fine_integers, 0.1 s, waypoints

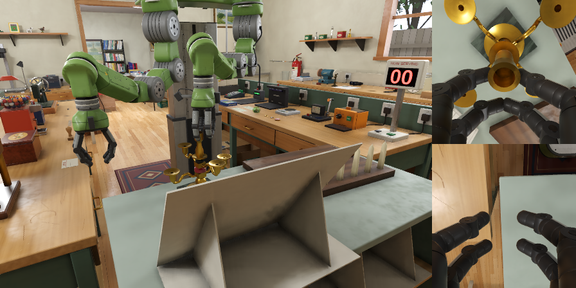R 372 -509 1030, 0 0 -100, 0 100 0, 29, tips 18 -23 147, 18 22 147, -18 22 147, -18 -22 147. L 454 -195 1073, 0 0 -100, -80 60 0, 21, tips 18 18 145, 18 -19 145, -18 -5 140, -18 5 140. Base. Camera 1176 -513 1321, -85 42 -33, 45 89 -2
37210,-50855,103003,1,-31400,1,2924,1843,-2276,14671,1842,2248,14662,-1842,2249,14662,-1842,-2244,14663,45358,-19481,107291,14059,-28057,53,2076,1787,1779,14487,1842,-1897,14544,-1842,-463,14039,-1842,468,14043,0,0,0

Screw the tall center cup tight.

37134,-50815,103022,1,-31406,13,2961,1842,-2318,14614,1842,2261,14660,-1842,2261,14660,-1842,-2258,14661,45949,-20244,107336,7251,-30519,20,641,1808,-1560,12522,1842,2906,11257,-1842,2613,11757,-1842,-2617,11764,18,29,3
